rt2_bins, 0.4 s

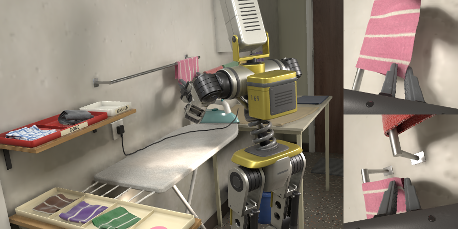R 793 -240 1166, 91 -3 41, 41 21 -89, 14. L 699 -58 1162, 88 -6 47, 47 24 -85, 14. Base. Camera -1164 1078 1513, 85 -48 -24, -51 -85 -10

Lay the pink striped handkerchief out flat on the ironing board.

0 129 129 128 126 129 126 238 128 128 128 128 128 128 236 128 128 128
